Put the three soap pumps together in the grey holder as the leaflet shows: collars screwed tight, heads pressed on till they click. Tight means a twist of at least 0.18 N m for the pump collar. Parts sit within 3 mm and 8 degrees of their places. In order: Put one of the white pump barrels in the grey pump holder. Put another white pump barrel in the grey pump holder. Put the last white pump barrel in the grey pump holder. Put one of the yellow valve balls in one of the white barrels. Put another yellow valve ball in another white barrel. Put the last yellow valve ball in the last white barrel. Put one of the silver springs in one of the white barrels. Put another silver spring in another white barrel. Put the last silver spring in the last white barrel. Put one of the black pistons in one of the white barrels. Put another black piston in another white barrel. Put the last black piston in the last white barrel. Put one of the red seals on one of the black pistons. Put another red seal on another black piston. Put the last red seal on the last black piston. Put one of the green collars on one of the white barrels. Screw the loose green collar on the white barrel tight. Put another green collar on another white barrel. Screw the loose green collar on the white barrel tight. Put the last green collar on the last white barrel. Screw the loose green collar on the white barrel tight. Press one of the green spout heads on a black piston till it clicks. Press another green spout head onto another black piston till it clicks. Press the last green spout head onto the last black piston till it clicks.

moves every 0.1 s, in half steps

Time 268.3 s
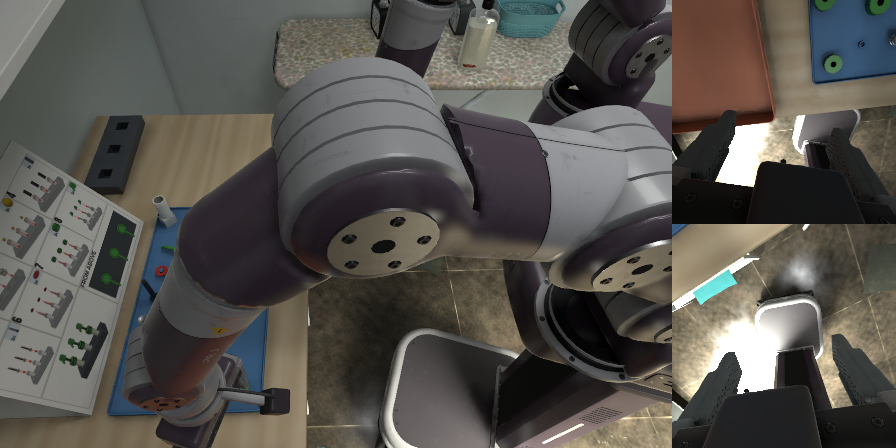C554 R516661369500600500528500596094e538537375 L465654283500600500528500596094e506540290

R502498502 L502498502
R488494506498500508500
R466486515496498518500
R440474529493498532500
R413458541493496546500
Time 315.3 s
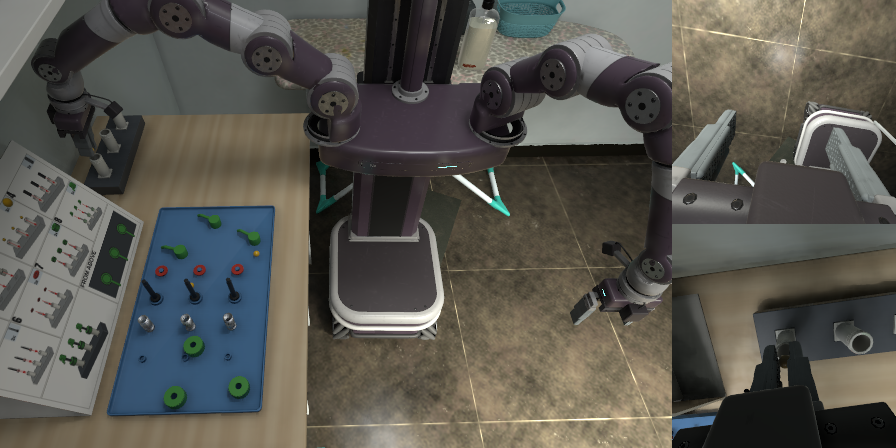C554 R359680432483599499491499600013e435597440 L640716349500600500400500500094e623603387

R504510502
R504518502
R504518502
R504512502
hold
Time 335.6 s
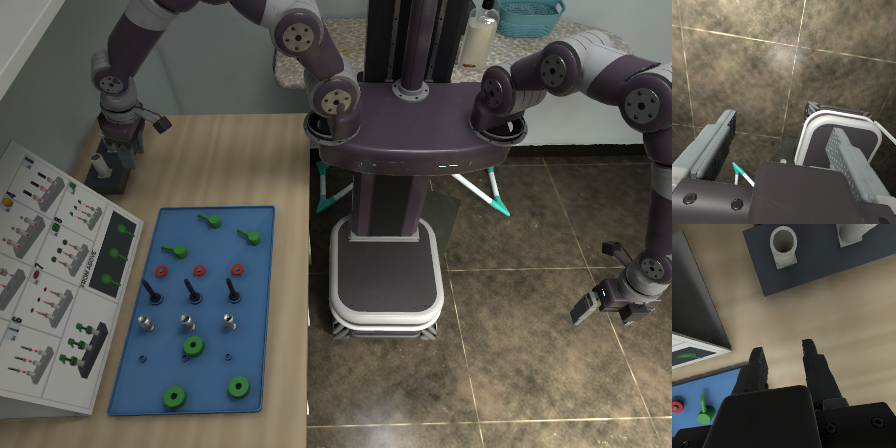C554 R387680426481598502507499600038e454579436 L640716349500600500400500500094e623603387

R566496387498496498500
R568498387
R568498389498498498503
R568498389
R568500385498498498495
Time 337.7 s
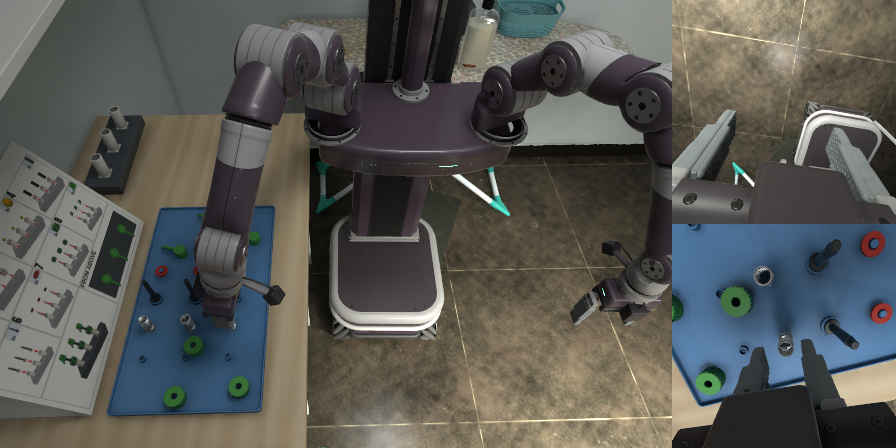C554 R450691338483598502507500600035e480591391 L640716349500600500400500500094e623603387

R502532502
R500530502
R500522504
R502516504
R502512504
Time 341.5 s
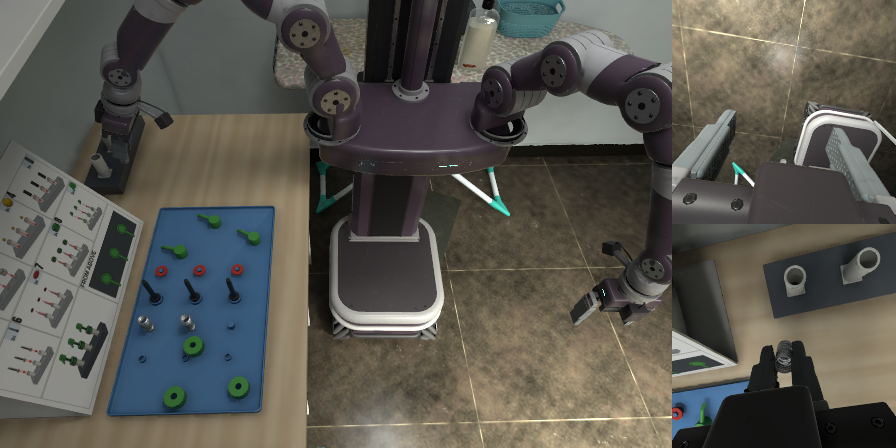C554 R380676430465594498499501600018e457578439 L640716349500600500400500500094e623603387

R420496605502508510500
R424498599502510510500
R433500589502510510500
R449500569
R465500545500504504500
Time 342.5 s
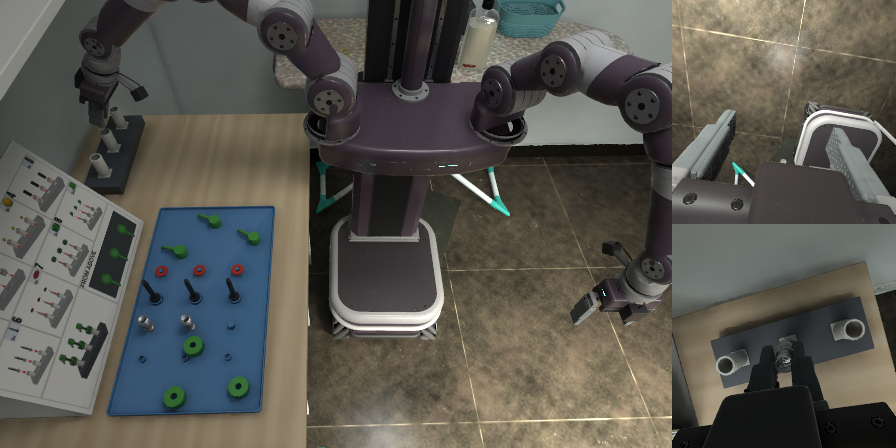C554 R360675454458591502506501600018e445586450 L640716349500600500400500500094e623603387

R502508502
R502512504
R502512504
R504510502500500500500
R506506502
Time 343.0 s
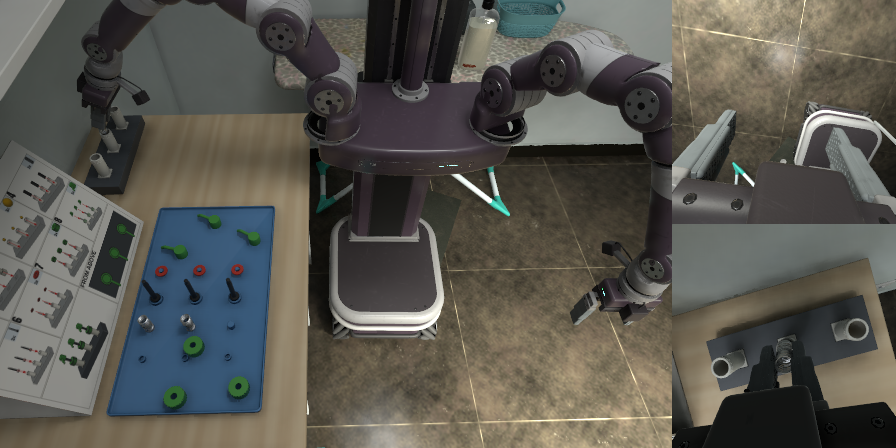C554 R360678454458591502506501600018e444587450 L640716349500600500400500500094e623603387

R508502502
R508502502500500498500
R506502502500500494500
R502504502498500488500
R498504504498500484500
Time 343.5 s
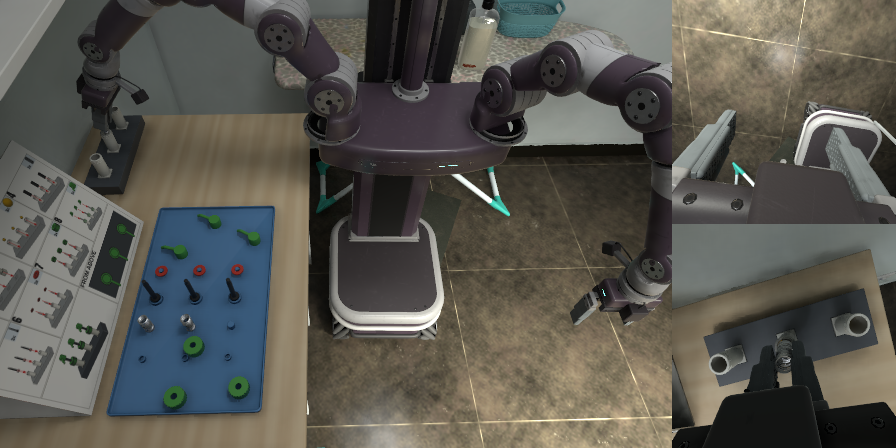C554 R361679454464593502506501600018e443588450 L640716349500600500400500500094e623603387

R494506504498500480500
R494508504498500476500
R496512504498500478500
R498514502498500482500
R500516502500500490500
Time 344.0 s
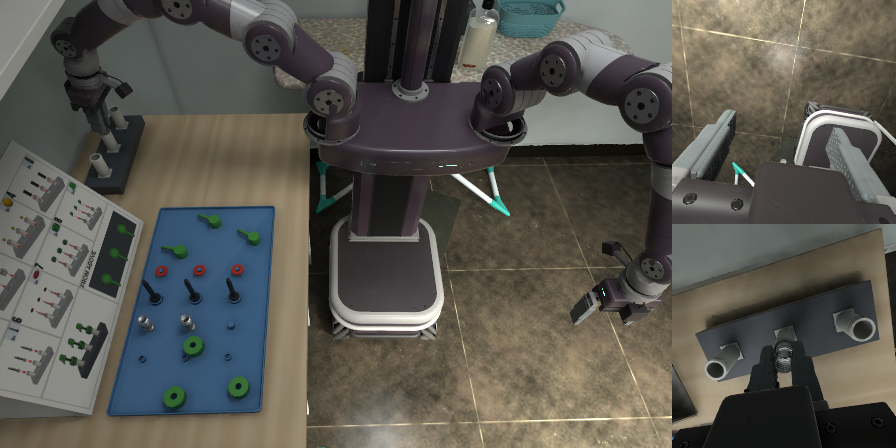C554 R359682454483599500506501600018e435597451 L640716349500600500400500500094e623603387

R502516502
R502510502
hold
R504500502
hold
R504498502500500500517
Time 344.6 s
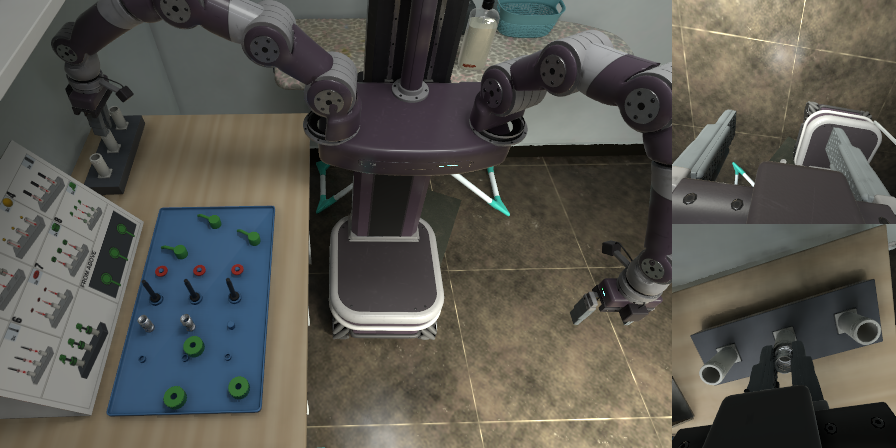C554 R359684454483599501506500600018e434599451 L640716349500600500400500500094e623603387

hold
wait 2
R502500502
hold
hold
R514494482500498500500
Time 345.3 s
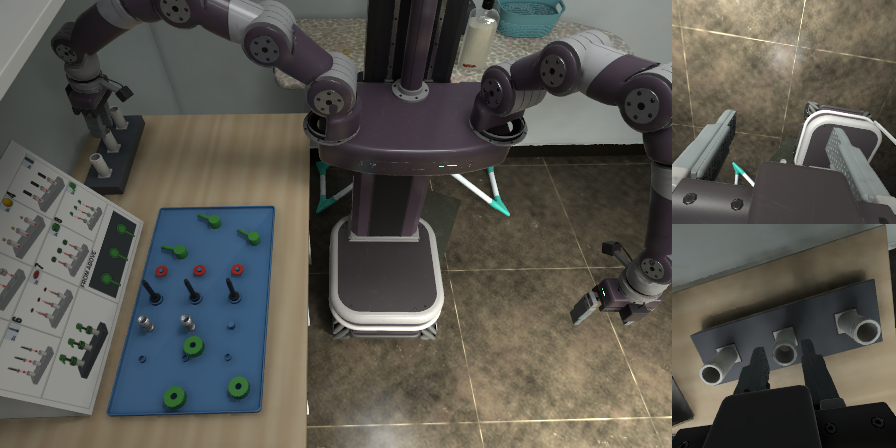C554 R359684454483599501506500600035e434599451 L640716349500600500400500500094e623603387

R527488460500496500500
R541480435500492500500
R553478413498488500500
R560478401498486500500
R562478393500484500500
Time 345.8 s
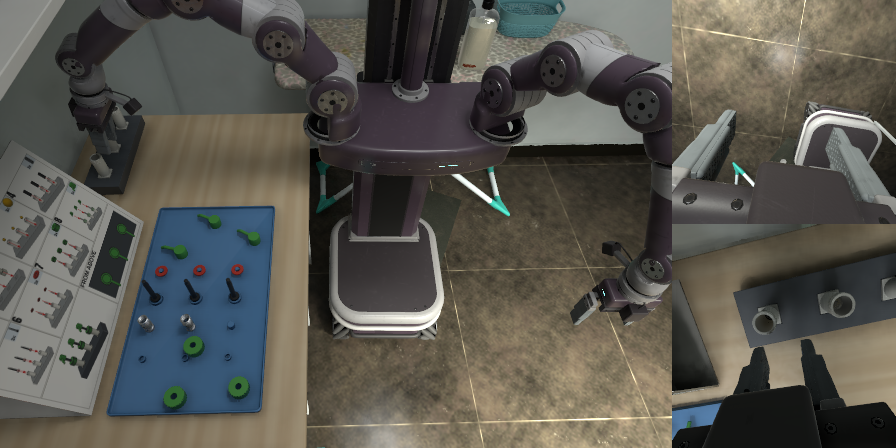C554 R370679434482598499498500600035e442589441 L640716349500600500400500500094e623603387

R562482389500484500500
R558484387498484498504
R552488385498486498500
R546490385498488500500
R542494383498490500497
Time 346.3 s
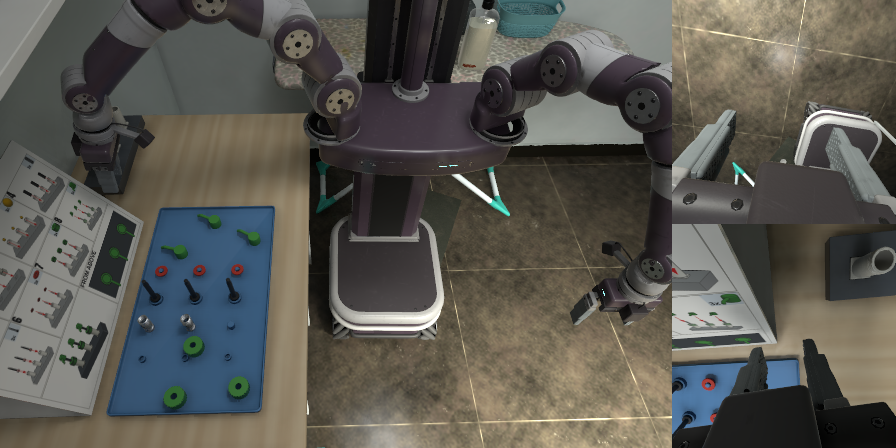C554 R383676406482598498485500599039e452583427 L640716349500600500400500500094e623603387

R540496381498490498500
R540498379498492498500
R540502377
R538506377498498500500
R538512379
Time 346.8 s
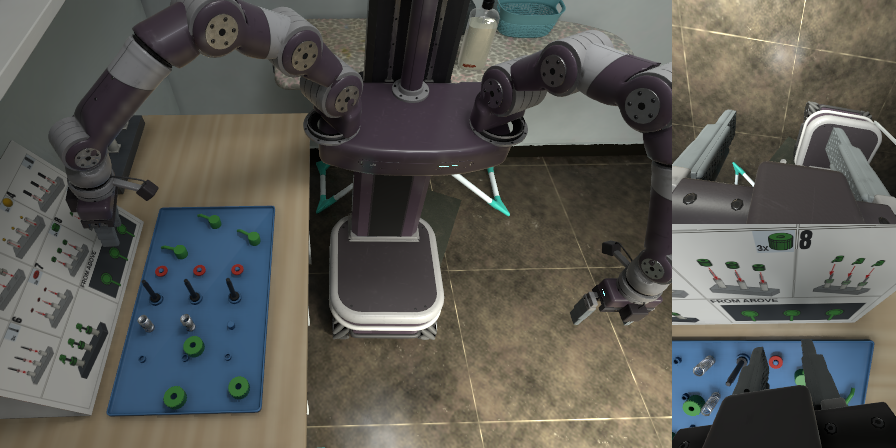C554 R394676369483599497479500598036e455589411 L640716349500600500400500500094e623603387

R544524385
R548534391
R550546405498502500500
R549552425498504500500
R543546453
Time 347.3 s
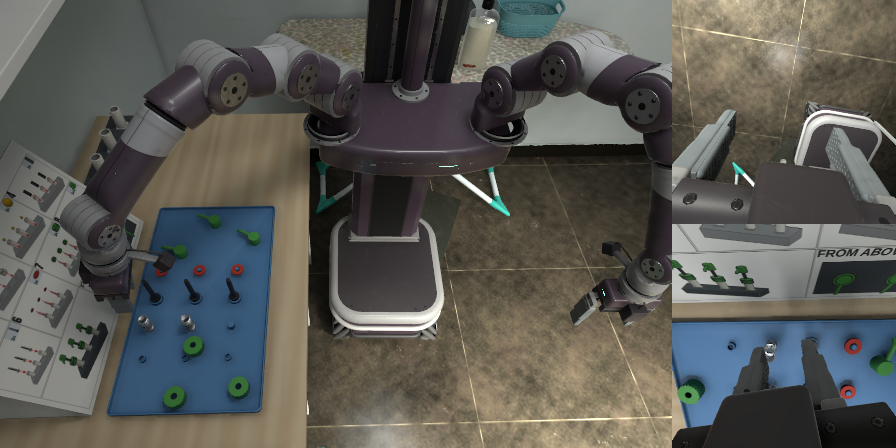C554 R406686341483599497481499598036e457602394 L640716349500600500400500500094e623603387

R530534476
R516518490
hold
hold
R504498504
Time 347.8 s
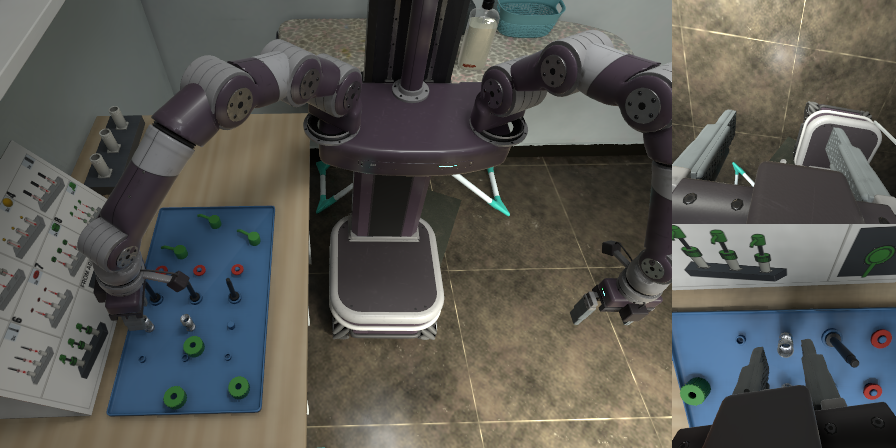C554 R410691337483599497481500598036e458604391 L640716349500600500400500500094e623603387

hold
R502502504
R502516504
R500530504
R500528502
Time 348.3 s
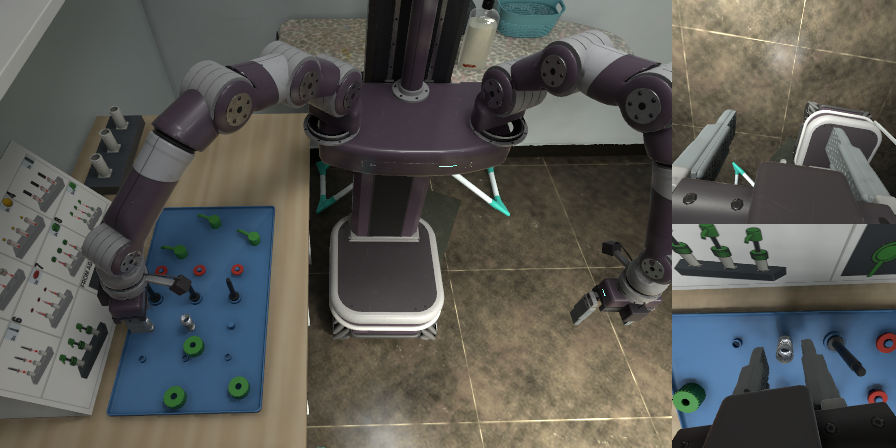C554 R410696337484599497481500598036e458606390 L640716349500600500400500500094e623603387

R502520502500502502500
R504514502
R504512504
R502508504
R502504504
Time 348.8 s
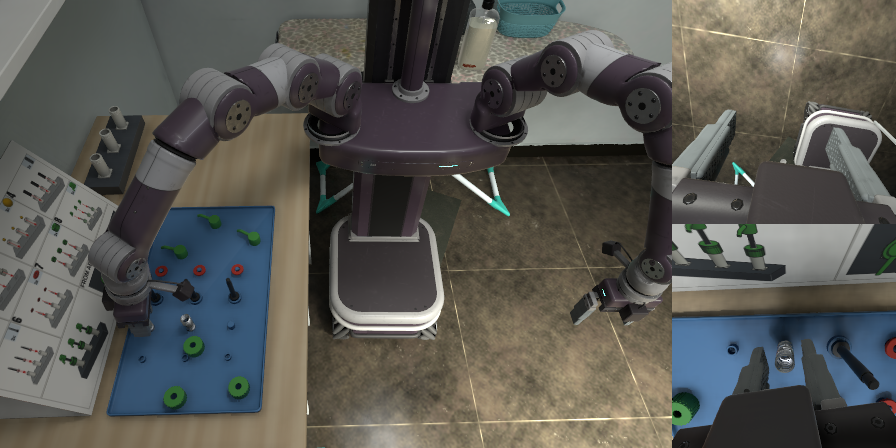C554 R410699337483598497482500598036e457608389 L640716349500600500400500500094e623603387

hold
R504500502500500500478
hold
R502498504
hold
hold
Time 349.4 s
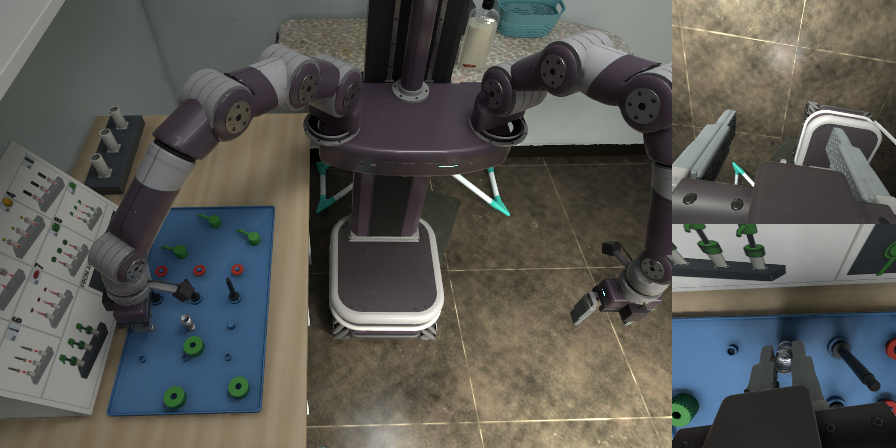C554 R409699337483598497482500598018e457609389 L640716349500600500400500500094e623603387

R504498502500500500495
hold
hold
R502498504
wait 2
R504498504
R504498506
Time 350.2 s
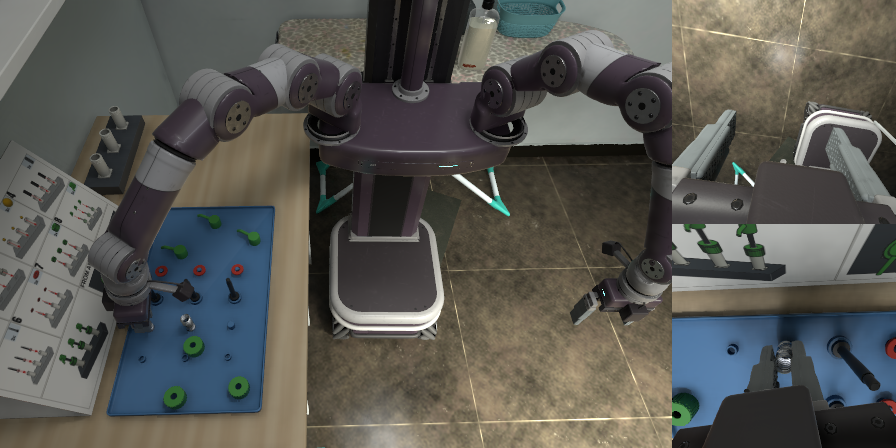C554 R410699337483598497482500598018e457609389 L640716349500600500400500500094e623603387

hold
R502498504
hold
hold
R504482504
R504462506
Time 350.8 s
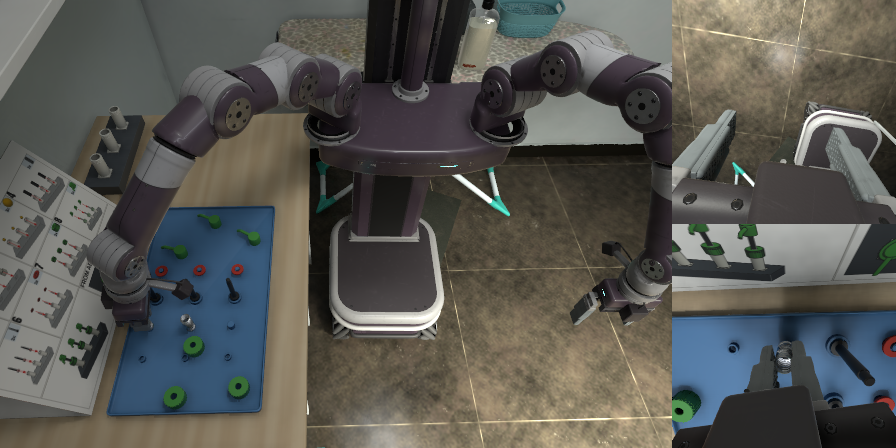C554 R410697337483598497482500598018e457608390 L640716349500600500400500500094e623603387

R508442514
R512430526500500498500
R519420552500502496500
R523420582
R518432606502502496500
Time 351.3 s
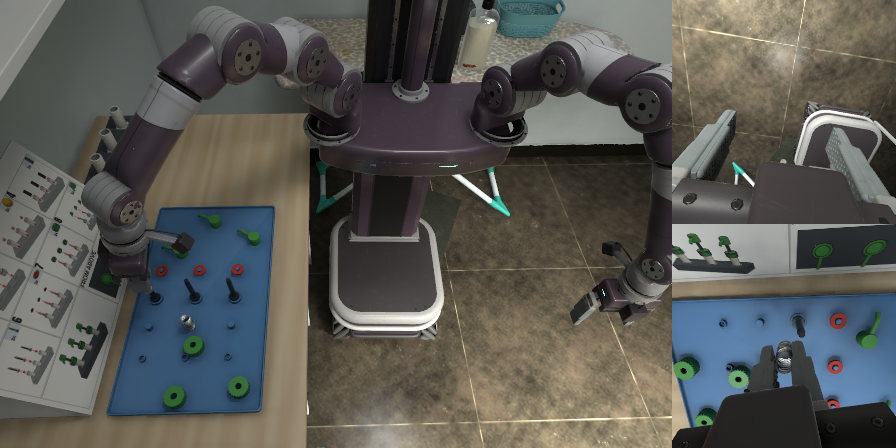C554 R413677351484599496482501598018e463591400 L640716349500600500400500500094e623603387

R508448616502504494500
R486466620502504496500
R464482619
R444494613502502502500
R428502609502502506500
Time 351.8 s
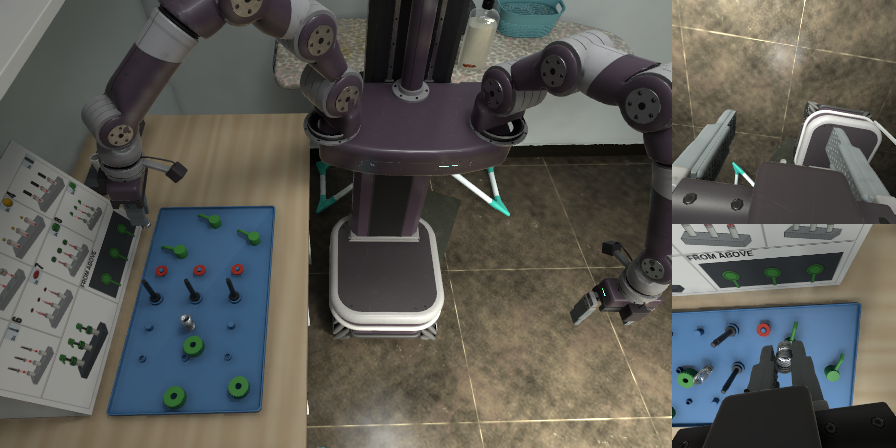C554 R405671381485599496484501599018e464579419 L640716349500600500400500500094e623603387

R418508607502502510500
R414510605500502512500
R414510603498500516500
R414508603498500518500
R416504605498500520500
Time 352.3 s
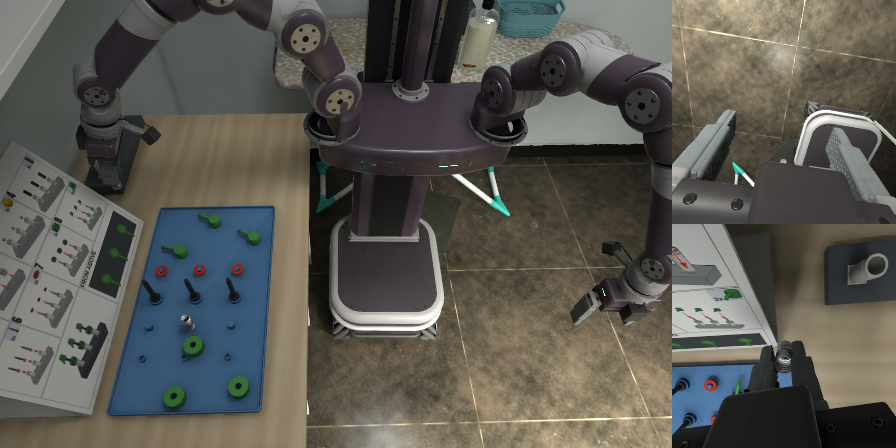C554 R381674409473596494484502599018e455581431 L640716349500600500400500500094e623603387

R420502605498498522500
R424502601498498522500
R430502593500498520500
R445502571500500516500
R463502547500500510500
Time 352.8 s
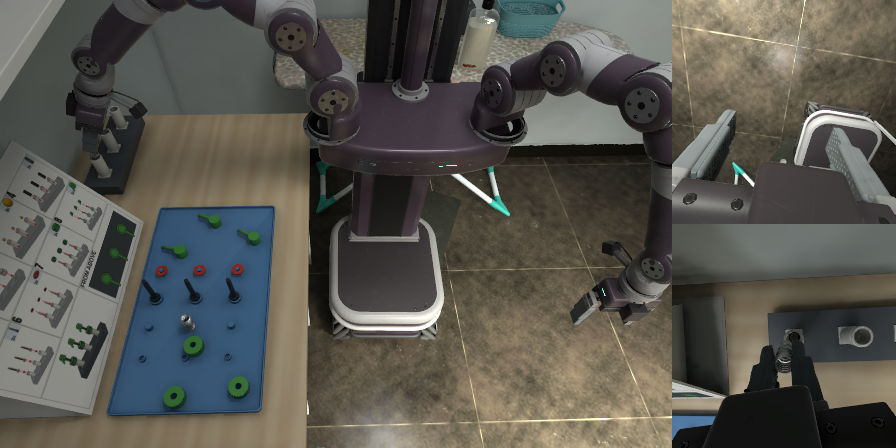C554 R364674431459591492483501598018e448585442 L640716349500600500400500500094e623603387

R484502524500500506500
hold
R502500504
hold
hold
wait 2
